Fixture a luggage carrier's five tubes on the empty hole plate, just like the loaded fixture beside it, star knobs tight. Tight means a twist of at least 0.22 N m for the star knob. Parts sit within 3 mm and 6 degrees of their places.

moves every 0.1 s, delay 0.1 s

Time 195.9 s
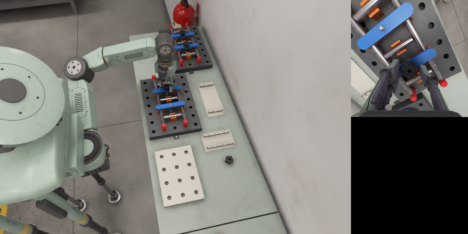C557 R490724440500600500402500518044e403681421

R500500500500445500500e500500500
R500501500499445500500e499503501
R500500500500446500500e500500500
R500500500500445500500e500499500
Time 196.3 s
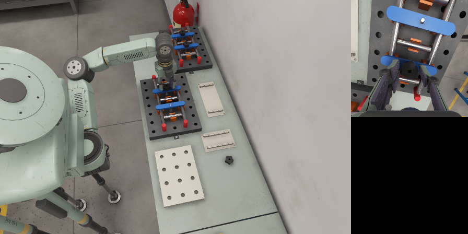C557 R490725440500600500414500448044e403681422

R500500500500445500500e500500500
R500500500500447500500
R500500500500465500500
R500499500500487500500
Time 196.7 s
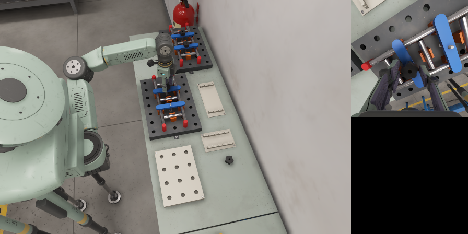C557 R490724440500600501479501402044e403679421

hold
R500500500499500500460
R500500500500500500460
R500500500500500500460
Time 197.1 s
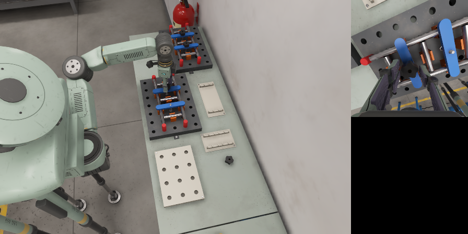C557 R490724440500600500482500402040e403679421

R500500500500500500463
hold
hold
hold
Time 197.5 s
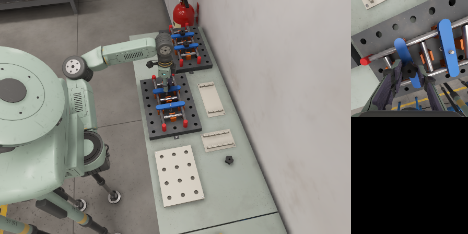C557 R490724440500600500482500402033e403679420

hold
R500500501500523500500e501511505
R500500501500546500500
R500500501500554500500
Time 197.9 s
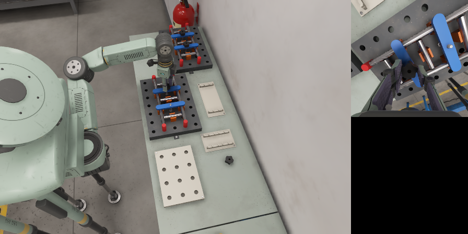C557 R490724440500600500459500409033e403680421

R500500501500553499500
R500500501500554499500
R500500501501555500500e501504502
R501500501501556500500
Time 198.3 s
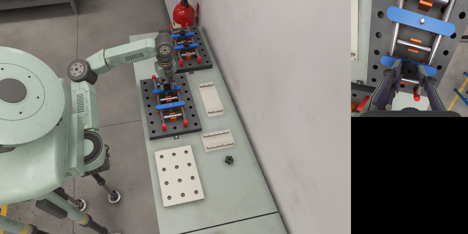C557 R490724440500600500403500477033e404687424

R501500501500555499500e500504501
R501500501500553499500e498497498
R500500501501555499500
R500500501501554499500e498497499
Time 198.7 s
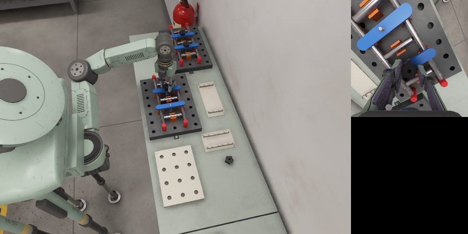C557 R490724440500600500412500547033e404687424

R501500500500555499500
R501501500500555500500e500503501
R501500500500554500500e500498499
R500501500500554499500e499500500
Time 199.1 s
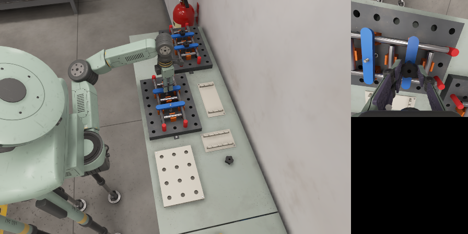C557 R490724440500600500486500599033e404688424

R500501500500553500500e498496498
R500500500500555500500
R500500500500555500500e500503501
R500500500500554500500e500497499
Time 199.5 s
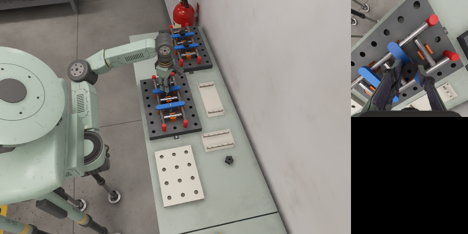C557 R490725440500600500562500578033e404688424

R500500500500554500500
R500500500500554500500e500500500
R500500500500554500500e499497499
R500500500500554500500e500500500
